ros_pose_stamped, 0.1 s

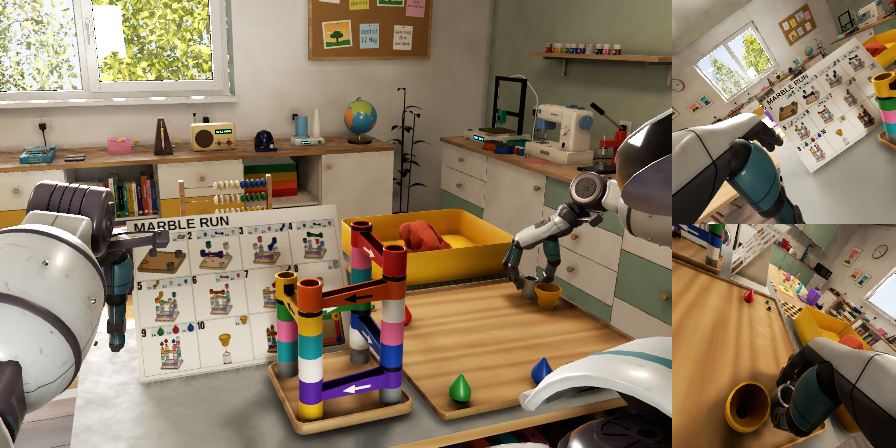R 860 -499 47, 0 0 -100, 71 70 0, 32, tips 21 31 153, 34 83 155, 9 84 155. L 807 445 205, 20 -6 -98, -94 26 -21, 119, tips 22 14 152, 30 -130 154, 6 -130 154. Camera -97 578 604, 83 -47 -29, -49 -87 1
right_pose: {position: {x: 0.8596, y: -0.4986, z: 0.0469}, orientation: {x: 0.384, y: 0.923, z: 0.000, w: 0.001}}
right_gripper: {position: 0.0322}
right_thumb: {thumb_x: 0.0214, thumb_y: 0.0312, thumb_z: 0.1535}
right_index: {index_x: 0.0337, index_y: 0.0835, index_z: 0.1546}
right_middle: {middle_x: 0.0092, middle_y: 0.0842, middle_z: 0.1549}
left_pose: {position: {x: 0.8072, y: 0.4453, z: 0.2051}, orientation: {x: -0.603, y: 0.791, z: -0.084, w: 0.062}}
left_gripper: {position: 0.1190}
left_thumb: {thumb_x: 0.0215, thumb_y: 0.0136, thumb_z: 0.1519}
left_index: {index_x: 0.0299, index_y: -0.1296, index_z: 0.1536}
left_middle: {middle_x: 0.0058, middle_y: -0.1301, middle_z: 0.1545}

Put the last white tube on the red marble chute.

right_pose: {position: {x: 0.8595, y: -0.4987, z: 0.0467}, orientation: {x: 0.384, y: 0.923, z: 0.000, w: 0.001}}
right_gripper: {position: 0.0140}
right_thumb: {thumb_x: 0.0234, thumb_y: 0.0552, thumb_z: 0.1464}
right_index: {index_x: 0.0327, index_y: 0.0735, index_z: 0.1516}
right_middle: {middle_x: 0.0082, middle_y: 0.0742, middle_z: 0.1509}
left_pose: {position: {x: 0.8073, y: 0.4451, z: 0.2051}, orientation: {x: -0.603, y: 0.791, z: -0.084, w: 0.062}}
